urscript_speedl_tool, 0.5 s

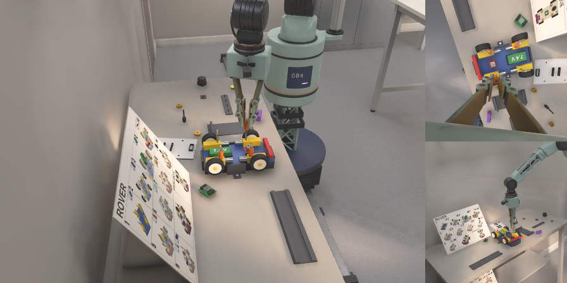R 93 661 1047, 0 100 0, -96 0 28, 14. Base. Camera 798, -2 58 81, 100 3 0

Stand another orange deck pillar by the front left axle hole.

speedl(in_tool([-0.001, -0.001, 0.077, 0.00, 0.00, 0.00]), a=5)
rq_move(255)
set_base([0.000, 0.000, 0.000])
